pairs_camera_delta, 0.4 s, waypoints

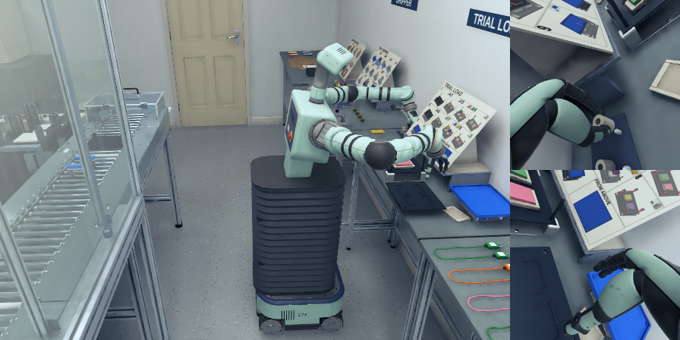R 690 12 1508, 2 88 47, 84 -27 47, 78, tips 13 -6 104, 18 85 105, 4 84 105. L 816 -193 2045, 3 88 48, -37 -43 82, 11, tips 13 -27 104, 18 -50 105, 3 -50 105. Base. Camera 877, -3 -88 -47

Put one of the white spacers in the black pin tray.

R: position x=-1 y=-1 z=+0 rotation rx=+0.0 ry=+0.0 rz=+0.0 grip=-1 thumb thumb_x=+0 thumb_y=+0 thumb_z=+0 index index_x=+0 index_y=+0 index_z=+0 middle middle_x=+0 middle_y=+0 middle_z=+0 | L: position x=-89 y=-17 z=-38 rotation rx=-0.8 ry=+1.8 rz=+1.4 grip=-11 thumb thumb_x=+1 thumb_y=-12 thumb_z=-3 index index_x=-1 index_y=+7 index_z=-2 middle middle_x=+1 middle_y=+5 middle_z=-2 | base forward=+0 left=+0 turn_left=+0.0
